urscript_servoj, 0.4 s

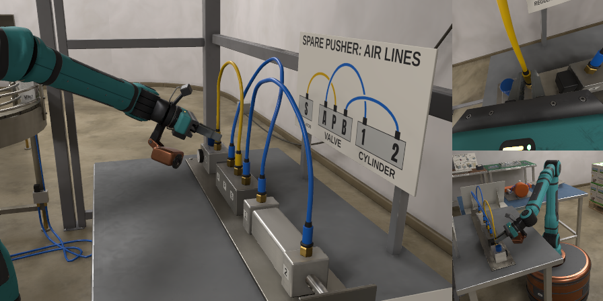R joints -60 -10 123 -75 45 -82, 494 434 112, 88 15 -45, 16 -99 0, 15. Camera 467 -728 452, 4 95 -31, 100 -5 1
servoj([-1.0386, -0.1697, 2.1540, -1.3093, 0.7874, -1.4392])
rq_move(221)

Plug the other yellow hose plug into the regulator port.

servoj([-1.0412, -0.1687, 2.1479, -1.3017, 0.7988, -1.4436])
rq_move(182)
